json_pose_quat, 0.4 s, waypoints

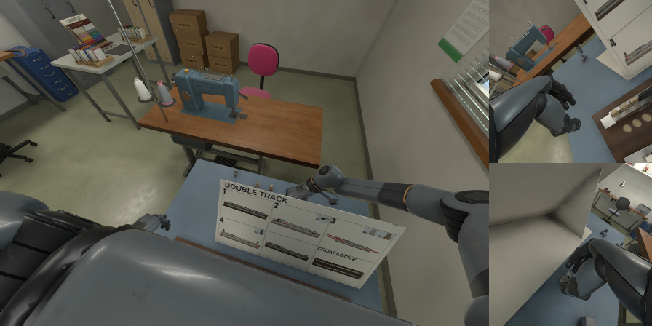R 438 -109 34, -19 -5 -98, -26 97 0, 29, tips 17 24 123, 26 70 125, 6 70 125, -13 40 66. L 165 344 128, 0 0 -100, -100 1 0, 29, tips 17 -24 124, 26 -70 125, 6 -70 125, -13 -40 67. Base. Camera 120 21 744, 56 17 -81, 29 -96 0
{"right": {"position": [0.438, -0.109, 0.034], "rotation": [0.099, 0.131, -0.986, 0.011], "gripper": 0.029, "thumb": [0.017, 0.024, 0.123], "index": [0.026, 0.070, 0.125], "middle": [0.006, 0.070, 0.125], "ring": [-0.013, 0.040, 0.066]}, "left": {"position": [0.165, 0.344, 0.128], "rotation": [0.002, 0.703, -0.711, -0.001], "gripper": 0.029, "thumb": [0.017, -0.024, 0.124], "index": [0.026, -0.070, 0.125], "middle": [0.006, -0.070, 0.125], "ring": [-0.013, -0.040, 0.067]}, "base": [0.000, 0.000, 0.000]}

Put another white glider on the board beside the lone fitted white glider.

{"right": {"rotation": [0.098, 0.130, -0.987, 0.011], "gripper": 0.021, "thumb": [0.017, 0.028, 0.123], "index": [0.025, 0.064, 0.125], "middle": [0.006, 0.064, 0.125]}, "left": {"ring": [-0.013, -0.040, 0.066]}}
